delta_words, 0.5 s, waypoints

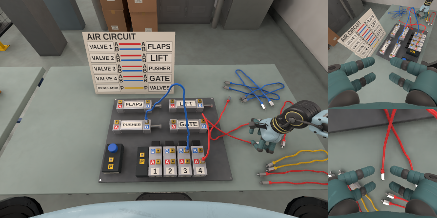R 371 600 238, -11 99 5, 12 -4 99, 26, tips 19 -21 109, 19 21 109, -19 21 109, -19 -21 109. L -381 238 260, 60 66 45, 50 13 -86, 26, tips 19 21 109, 19 -21 109, -19 -21 109, -19 21 109. Base. Head 0 57. Camera 1478, 0 84 54, 100 0 0

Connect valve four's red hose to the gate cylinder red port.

R left 1 down 71 away 2 tipnear 3 ccw 2 tipright 6 open 1t500500500i500501500m500500500r500499500 L left 1 near 2 tipaway 0 open 1t500500500i500499500m500500500r500500500 B500500500 E499500
